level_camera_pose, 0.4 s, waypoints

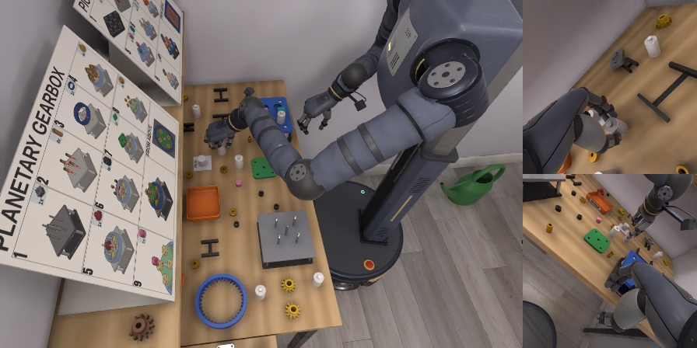R 204 838 763, 0 100 0, -97 0 -25, 40, tips 15 19 124, 24 74 125, 6 74 125, -10 40 66, -22 40 59. L -111 868 708, 0 100 0, 100 0 -10, 23, tips 15 -26 125, 24 -64 126, 6 -65 126, -10 -40 66, -21 -39 60. Base. Camera 1710, 2 83 56, 100 -3 0
R551709441500600500403500475040t500500500i500500500m500500500r500500500l500500500 L472717427500600500600500490023t500500500i500500500m500500500r500500500l500500500 B500500500

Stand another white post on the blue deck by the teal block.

L476708429501600500600499490006t501485496i499504498m500507498r500500497l501500497
